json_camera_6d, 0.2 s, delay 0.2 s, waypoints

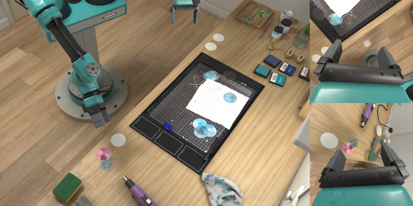R -199 72 1206, 38 93 5, -3 6 -100, 94. L 132 -367 1412, 0 92 40, -98 8 -18, 94. Camera 1175, 5 -60 -80
{"right": {"position": [-0.199, 0.072, 1.206], "rotation": [0.926, -0.374, -0.049, -0.028, 0.062, -0.998], "gripper": 0.094}, "left": {"position": [0.132, -0.367, 1.412], "rotation": [0.192, 0.395, -0.898, -0.981, 0.080, -0.175], "gripper": 0.094}}

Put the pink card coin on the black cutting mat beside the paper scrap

{"right": {"position": [-0.200, 0.082, 1.209], "rotation": [0.923, -0.331, -0.197, -0.171, 0.106, -0.979], "gripper": 0.094}, "left": {"position": [0.132, -0.367, 1.412], "rotation": [0.192, 0.395, -0.898, -0.981, 0.080, -0.175], "gripper": 0.094}}
